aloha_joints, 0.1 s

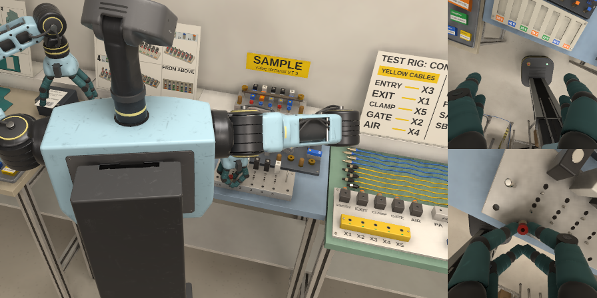R joints 53 76 -89 132 -121 71 -39, 306 -260 36, 1 0 -100, 18 -98 0, 8, tips 18 -11 131, 19 13 131, -19 6 129, -19 -5 128. L joints 104 60 -78 124 -70 106 -23, 361 204 341, 0 0 -100, 0 -100 0, 112, tips 19 66 131, 19 -66 131, -19 -66 131, -19 66 131. Torso joints 800. Base. Camera -620 -89 992, 75 -11 -66, -11 -99 4
[1.811, 1.054, -1.358, 2.165, -1.226, 1.847, -0.399, 1.00, 0.019, 0.066, 0.131, 0.019, -0.066, 0.131, -0.019, -0.066, 0.131, -0.019, 0.066, 0.131, 0.920, 1.327, -1.546, 2.298, -2.120, 1.232, -0.686, 0.07, 0.018, -0.011, 0.131, 0.019, 0.013, 0.131, -0.019, 0.006, 0.129, -0.019, -0.005, 0.128, 0.800, 0.000, 0.000, 0.000]

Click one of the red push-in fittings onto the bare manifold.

[1.812, 1.052, -1.358, 2.162, -1.225, 1.848, -0.399, 1.00, 0.019, 0.066, 0.131, 0.019, -0.066, 0.131, -0.019, -0.066, 0.131, -0.019, 0.066, 0.131, 0.922, 1.327, -1.544, 2.295, -2.110, 1.235, -0.692, 0.00, 0.018, 0.000, 0.126, 0.019, -0.005, 0.123, -0.019, -0.004, 0.124, -0.019, 0.005, 0.123, 0.799, 0.000, 0.000, 0.000]
